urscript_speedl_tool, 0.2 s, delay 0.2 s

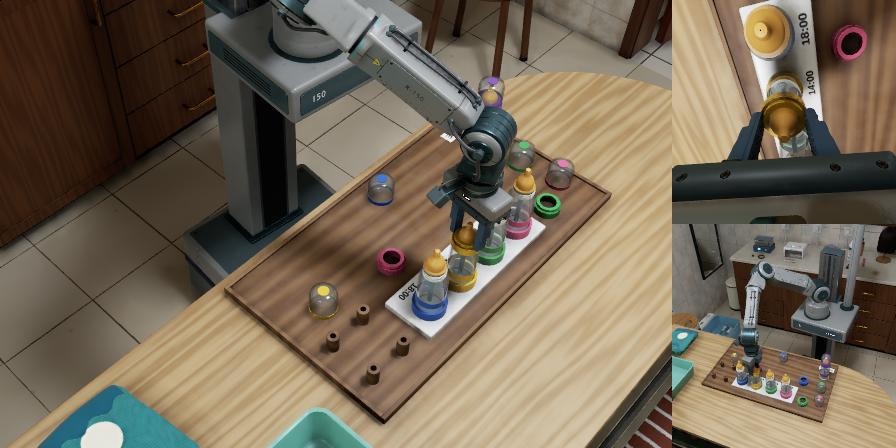R 235 1108 940, -1 100 0, -65 -1 76, 43. Base. Camera 1260, 1 76 65, 100 -1 0

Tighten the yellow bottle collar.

speedl(in_tool([0.000, 0.000, 0.000, 0.00, 0.00, 0.00]), a=5)
rq_move(129)
set_base([0.000, 0.000, 0.00])
